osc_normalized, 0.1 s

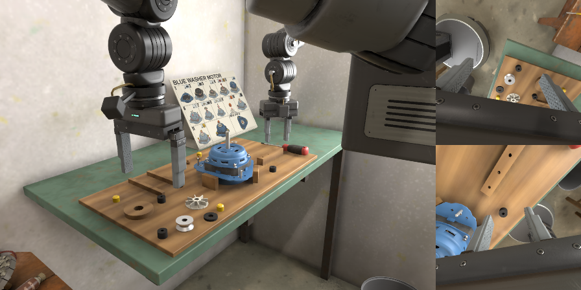R 423 -298 115, 0 0 -100, -72 -70 0, 52. L 420 271 205, 0 0 -100, 100 1 0, 110. Base. Camera 39 647 430, 51 -80 -32, -84 -54 -1

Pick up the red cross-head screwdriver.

[-0.007, -0.048, -0.014, 0.000, 0.000, -0.195, 0.05, 0.000, 0.000, 0.000, 0.000, 0.000, 0.000, -1.00, 0.000, 0.000, 0.000]
